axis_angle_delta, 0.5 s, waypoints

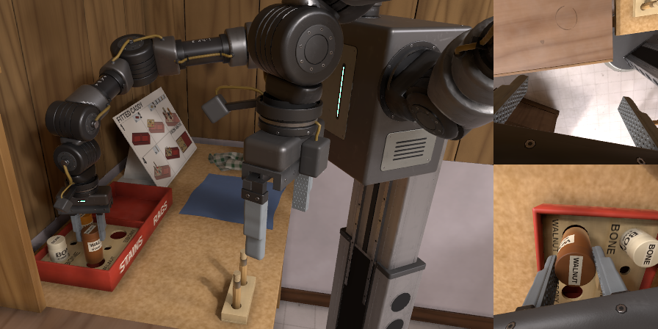R 595 -194 122, 0 0 -100, 96 -28 0, 41. L 371 311 418, 0 0 -100, -81 -59 0, 110. Base. Camera 572 669 683, -36 -83 -42, -92 38 3

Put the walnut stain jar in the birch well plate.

right position: 0.0 0.0 -1.4; rotation: 0.05 -0.69 -0.72 0.7; gripper: 0.1
left position: 0.0 -0.1 0.0
base: 0.0 0.0 0.0
